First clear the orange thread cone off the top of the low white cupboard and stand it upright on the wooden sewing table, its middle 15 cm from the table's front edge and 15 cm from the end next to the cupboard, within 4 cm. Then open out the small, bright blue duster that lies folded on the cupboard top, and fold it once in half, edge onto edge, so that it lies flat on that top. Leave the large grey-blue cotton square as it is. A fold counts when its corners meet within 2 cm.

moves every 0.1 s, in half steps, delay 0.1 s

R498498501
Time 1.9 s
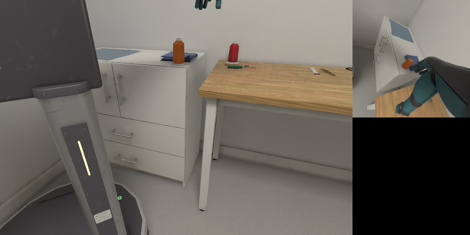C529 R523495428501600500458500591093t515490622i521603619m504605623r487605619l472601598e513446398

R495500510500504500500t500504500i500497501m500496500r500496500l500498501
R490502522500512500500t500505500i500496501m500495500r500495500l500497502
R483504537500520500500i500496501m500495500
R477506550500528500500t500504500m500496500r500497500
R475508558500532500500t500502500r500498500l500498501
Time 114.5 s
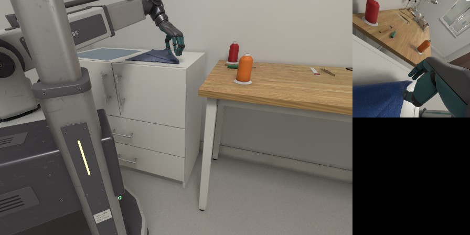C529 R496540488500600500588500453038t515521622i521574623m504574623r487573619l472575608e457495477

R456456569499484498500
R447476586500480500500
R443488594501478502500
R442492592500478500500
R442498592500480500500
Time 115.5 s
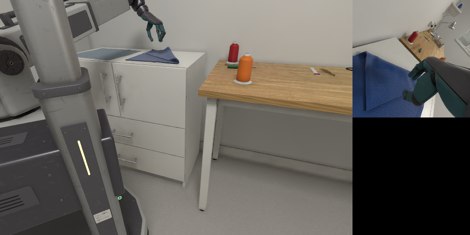C529 R468531531500600499599500484037t515522622i521574623m504573623r487574619l472575608e433487509

R458512561503488501500
R471508541501492502500
R485504521
R497502507500498500500
hold
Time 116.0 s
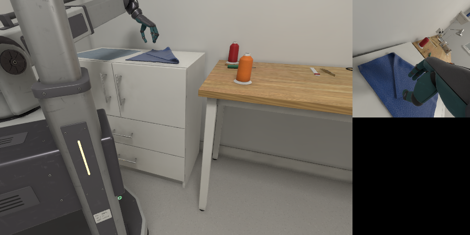C529 R459534546500600500600500494037t515522622i521574623m504573623r487574619l472575608e426489520

hold
hold
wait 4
R495516496501504497500
R493534493501506497500
R492546491500508496500
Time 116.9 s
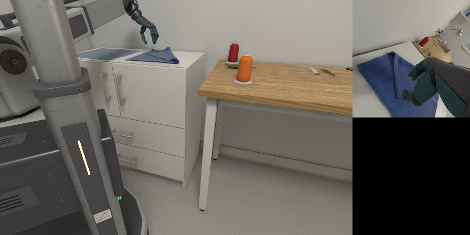C529 R458538545501600500600499492037t515522622i521574623m504573623r487574619l472575608e425493519

R489550490499510494500
R490544492500510496500
R493534497
R497526499499502498500
R497518499
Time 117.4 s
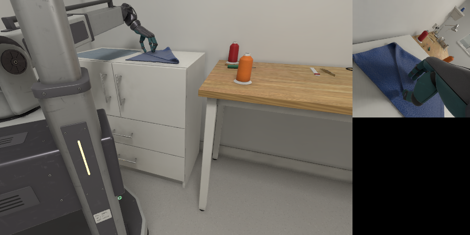C529 R457549543504600500599496486037t515522622i521574623m504573623r487574619l472575608e422503519

R500510500
R500504500
hold
hold
R503500501t500504500i500498500m500497500r500497500l500496500
R507500500t500505500i500497500m500496500r500496500l500495500
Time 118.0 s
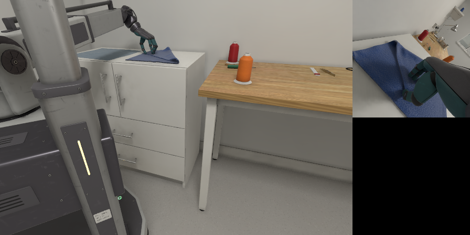C529 R457550543504600499599496486035t515522622i521573623m504572623r487573619l472575608e422504519

R507500500i500497500m500496500l500495500
R504500500499500503500t500504500i500497500m500496500r500496500l500494500
R504500500501500506500t500504500i500497500m500496500r500496500l500494500
R507500500502500508500i500497500m500496500l500494500
R507498500501500509500t500504500i500497500m500496500r500496500l500495500
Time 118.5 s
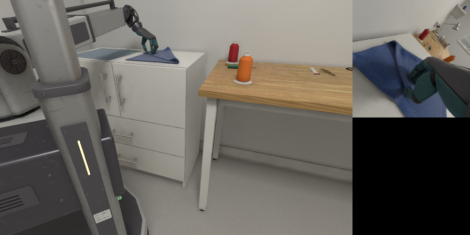C529 R459550543501600500599499486024t515528622i521568623m504566623r487567619l472566608e425503519

R507498500501500509500t500504500i500497500m500496500r500496500l500496500
R506500499501500509500t500504500m500496500l500496500
R506500499501500506500t500504500i500498500m500496500r500496500l500496500
R506500501501500506500t500504500i500498500m500496500r500496500l500496500
R506500501500500504500t500504500i500498500m500496500l500495500
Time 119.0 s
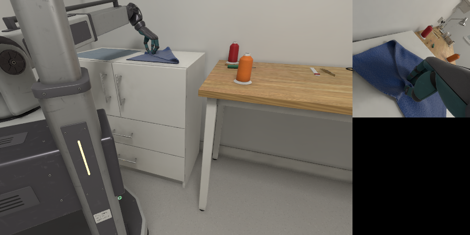C529 R461549542494600501599506486013t515534622i521563622m504560623r487561619l472559608e430501518

R504500500500500504500t500504500i500498500m500496500r500496500l500495499
R502498499t500505500i500498500m500496500r500496500l500495499
R503490501500500496500t500505500i500498500m500495500r500496500l500495499
R506480501499500491500t500506499i500497499m500495500r500496500l500499500
R507470503497500488500t500506499i500496499m500495500r500496500l500498500
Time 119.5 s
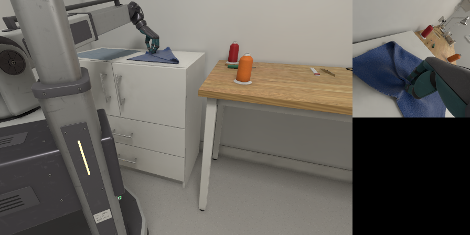C529 R462548542494600501599506486005t515538623i521560622m504555623r487556619l472552607e431500518

R507468503496500486500t500507499m500494499r500496500l500498500
R504474502497500488500i500501500m500493499r500496500
R503480501499500491500t500503499r500496500
R501488502m500496498r500496500
Ri500501501
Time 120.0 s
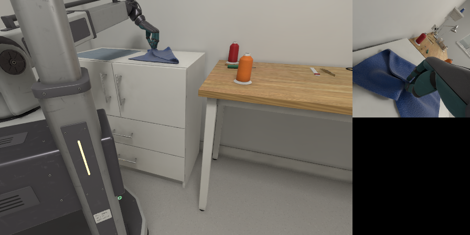C529 R464541543504600499599496486003t515538623i521559622m504552625r487549619l472550606e429496519

hold
Rt500503499
Ri500498500
Ri500496499
R498502501501500497500i500495499
R493510500500500493500
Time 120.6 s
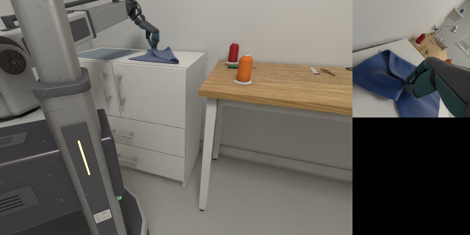C529 R464541543504600499599496486002t515538623i521557622m503553624r487548619l472550606e428496519

R486520499497500488500
R484528501497500483500i500496499
R486530499497500483500i500496499
R488528500498500489500i500496499
R493526500i500496499
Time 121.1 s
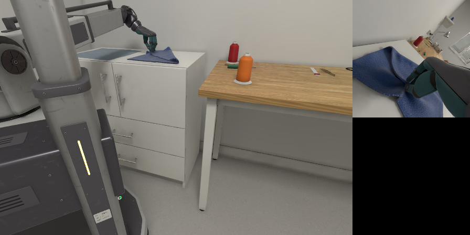C529 R461548542516599498598484487001t515538623i521555621m503553624r487548619l472550606e421506519

R497516499501500497500i500495499
R498506501
Ri500499500
Rt501517494i499493498m501494498
Rt502522490i499490497m501493497
R497504502499500503500t501513494i499497499m500500498r500507502l498506501
R495504503500500507500t500495498i500510501m500511500r499516502l498517502
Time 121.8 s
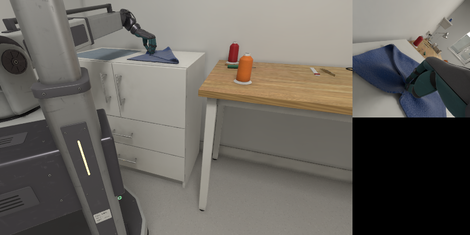C529 R461549542517599498598483487000t515539623i521555621m504553624r487549620l472551606e420508519

R494504501501500509500t500483499i500515502m500518500r499524500l499523501
R494502501502500508500t500479500i500520502m501516500r500523500l501518500
R494502501501500506500t500482501i500518500m501517499r501510499l501510499
R494502501t500488500i500514498m501515498r501505499l502506499
R494502501499500503500t500491500i500509497m500512498
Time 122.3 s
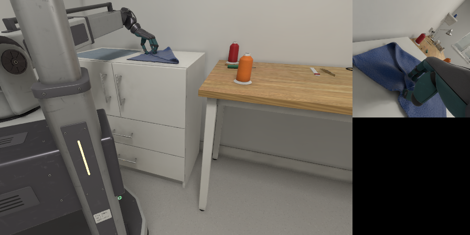C529 R459550542512599499598488486038t515522622i521576624m504573623r487574620l471574608e421506519

R494502501499500503500t500502500i500513498m500502500r500503499l501504500
R494502501499500503500t501517498i500503501m499493501
R494500501t502530493i500492502m500487500
R495500503501500502500t504536486i499481501m500486498
R494500501t502523490r500499500l500499500
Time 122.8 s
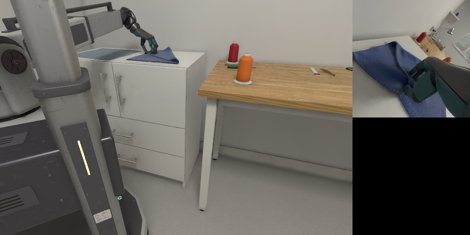C529 R458550543509600499599491486013t517545615i521577624m504570622r487577619l473579607e421506519

R492500502501500502500t500507498i500492499m500493499r500497500l500496501
R492500502499500503500t499497505i500497499m500494500r500493500l500493501
R494500501499500503500t498493506i500500499m500495500r500492500l500492501
R496498500t498492505i500502499m500497500r500493500l500493500
R497486502t498493504i500503500m500498500
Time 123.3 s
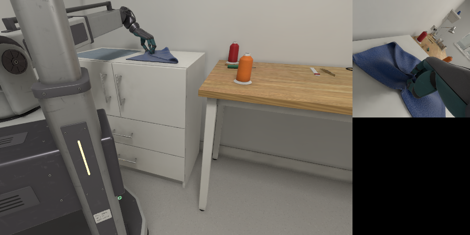C529 R456550543508600499599492486007t517546618i520573622m504564622r487568619l473570608e420505519

R498472501t499494503
R498458501t499495502i500503501m500500501
R500452500r500499500
R498460501l500499500
R498472501t500499501m500499500r500498500
